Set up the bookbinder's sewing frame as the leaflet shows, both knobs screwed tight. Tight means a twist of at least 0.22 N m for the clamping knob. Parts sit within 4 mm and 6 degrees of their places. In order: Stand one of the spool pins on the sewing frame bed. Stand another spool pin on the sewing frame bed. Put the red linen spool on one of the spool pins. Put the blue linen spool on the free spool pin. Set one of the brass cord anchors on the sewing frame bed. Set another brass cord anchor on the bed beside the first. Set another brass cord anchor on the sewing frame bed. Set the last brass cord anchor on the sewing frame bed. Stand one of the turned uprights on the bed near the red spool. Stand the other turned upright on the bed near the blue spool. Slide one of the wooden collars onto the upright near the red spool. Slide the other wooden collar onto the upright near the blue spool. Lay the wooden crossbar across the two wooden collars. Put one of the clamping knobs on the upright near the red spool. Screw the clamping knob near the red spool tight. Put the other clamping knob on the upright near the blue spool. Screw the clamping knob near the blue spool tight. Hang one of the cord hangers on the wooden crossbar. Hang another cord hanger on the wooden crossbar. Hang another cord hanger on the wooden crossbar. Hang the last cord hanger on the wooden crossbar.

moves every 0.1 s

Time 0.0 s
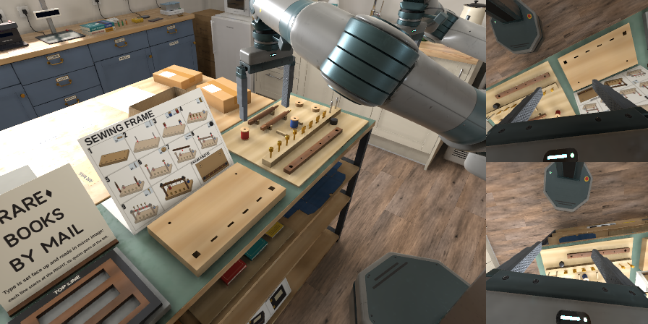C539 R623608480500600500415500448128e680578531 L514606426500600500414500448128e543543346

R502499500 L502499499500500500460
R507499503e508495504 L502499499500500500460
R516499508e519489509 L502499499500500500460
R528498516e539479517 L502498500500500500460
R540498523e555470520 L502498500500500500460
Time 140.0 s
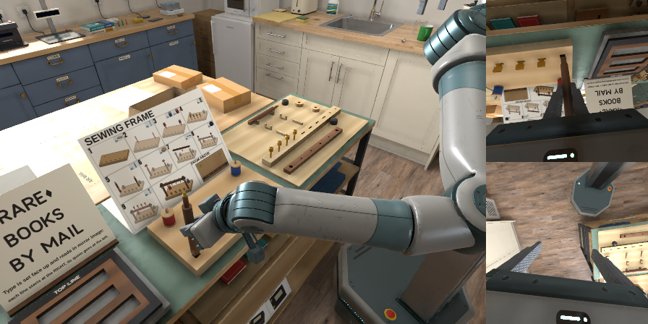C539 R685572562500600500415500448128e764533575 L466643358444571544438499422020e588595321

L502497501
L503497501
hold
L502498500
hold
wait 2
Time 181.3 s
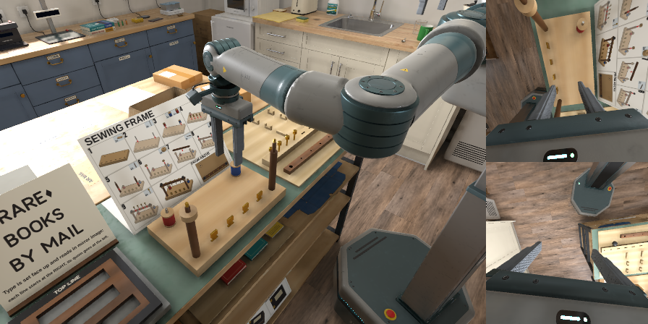C539 R685572562500600500415500448128e764532575 L490628404500600499426500567057e546561340

L530513562
L530513561
L530514562
L531514562
L531514562
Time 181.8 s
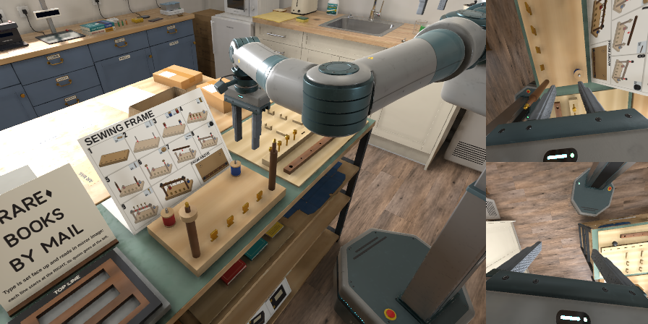C539 R685573562500600500415500448128e764532575 L503635431500600499425500567057e535560353

L530513562
L530513562
L530513562
L530513562
L530512561
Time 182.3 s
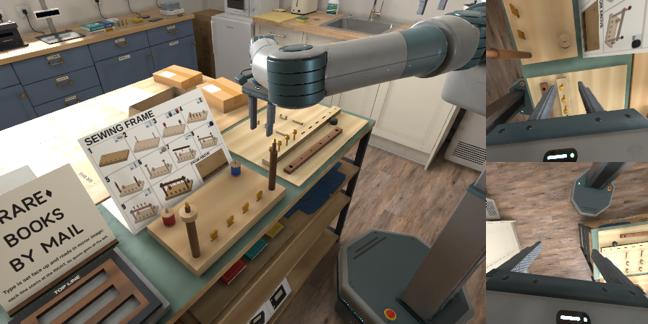C539 R685573562500600500415500448128e764532575 L515641458500600499425501567057e523559375

L531512561e478501563
L531512561e481499566
L530512561e485500569
L529512561
L529513561
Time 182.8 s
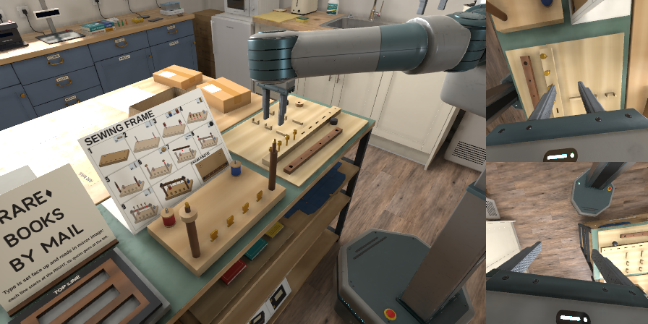C539 R685573562500600500415500448128e764533575 L528647485500600499425501567057e515560403

L529513562
L529513562
L529513561
L529513561
L529514561e513509569
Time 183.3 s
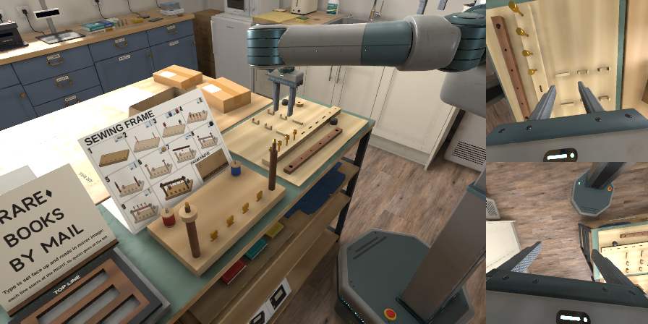C539 R685573562500600500415500448128e764533575 L540653512500600499425501567057e516564433

L530514561
L530513561
L531513561
L530512562
L529512561e532512562
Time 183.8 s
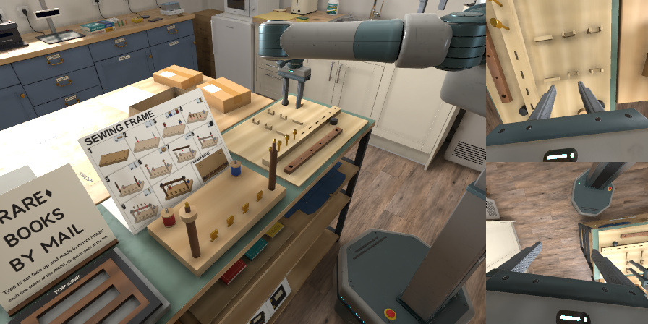C539 R685573562500600500415500448128e764533575 L553659539500600499425501567057e525568462

L529512560e536512561
L527512558e538511557
L525512552
L519511541
L513510528
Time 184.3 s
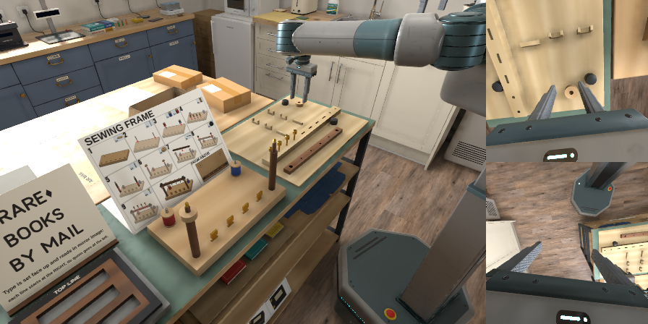C539 R685573563500600500415500448128e764533575 L565665563501600499426501567057e541573485

L506506515
hold
hold
L500499499
hold
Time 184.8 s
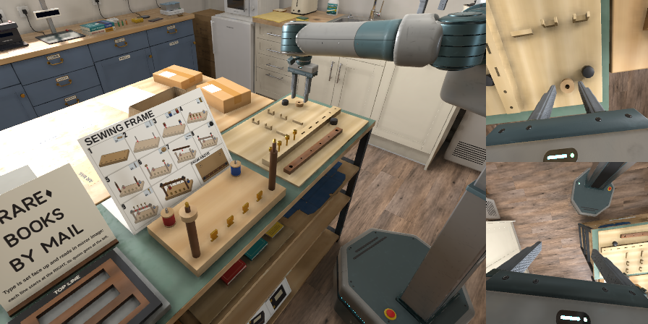C539 R685573562500600500415500448128e764533575 L567667567500600500426500567057e544575488

hold
hold
hold
L499500497
hold
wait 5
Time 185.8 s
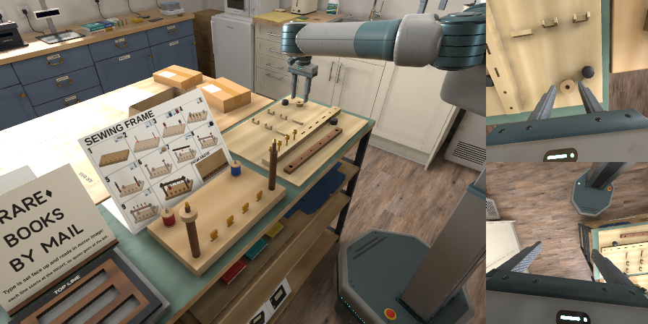C539 R685573562500600500415500448128e764533575 L566667567500600500426500567057e544575488

L501505500
L502512502
L503517502
L501516500
L500510499
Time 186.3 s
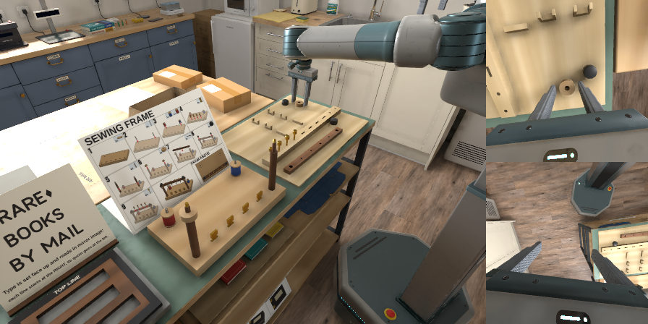C539 R685573563500600500415500448128e764533575 L567672568500600500426500567057e546578489

hold
hold
L500499498500500500460
L500499498500500500460
L500499499500500500460
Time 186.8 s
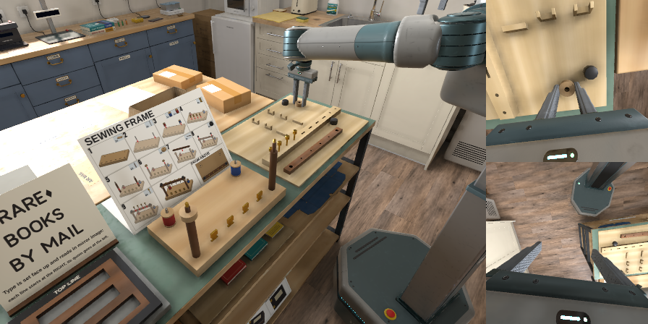C539 R685573562500600500415500448128e764533575 L567673568500600500426500567038e546579489

hold
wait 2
L499488497
L498476493
L494465481e482478485
L490463465e472475472
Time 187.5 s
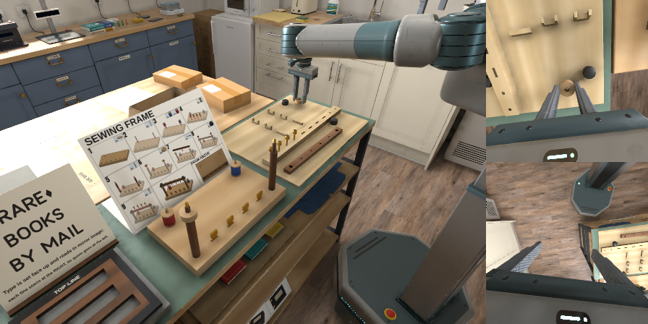C539 R685573563500600500415500448128e764533575 L567667566500600500426500567038e543575487

L485465450e465476460
L483470441e463479451
L482474436
L482477435
L482478434
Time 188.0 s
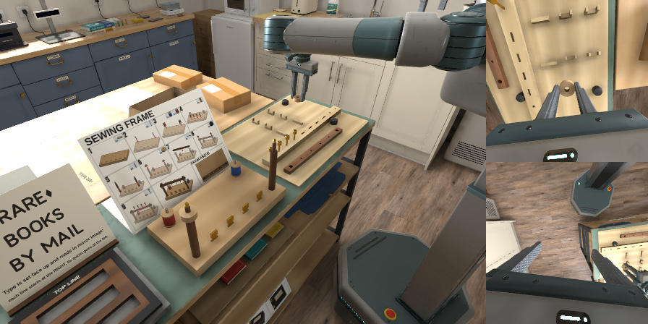C539 R685573562500600500415500448128e764533575 L559654542500600501426499567038e527566466

L482478434
L482478434
L481478434e481485438
L481478434
L482478434
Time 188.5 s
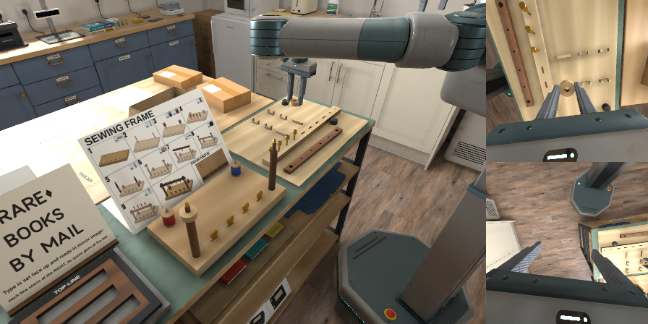C539 R685573562500600500415500448128e764533575 L551645515500600501426499567038e517560438

L482478435499499500500
L482478435
L482477435
L482477435
L481477435
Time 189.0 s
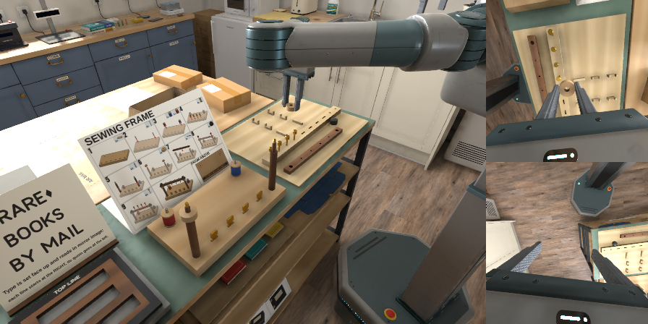C539 R685573562500600500415500448128e764533575 L543636487500600501425499566038e515557407

L481478435
L481478435
L482477437
L482477437
L482477437
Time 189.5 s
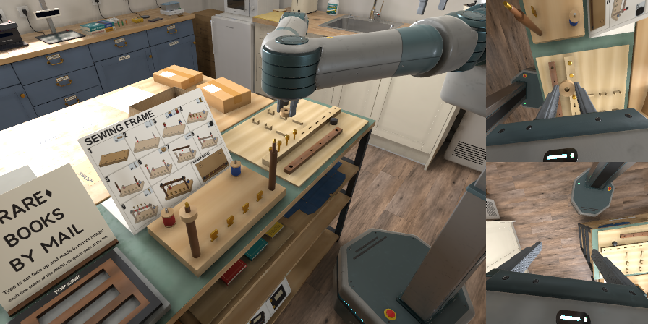C539 R685572562500600500415500448128e764533575 L534626460500600501425499566038e523557375

L482477436
L482478436
L482478436e537514446
L483480437e537516451
L483484439e536517458
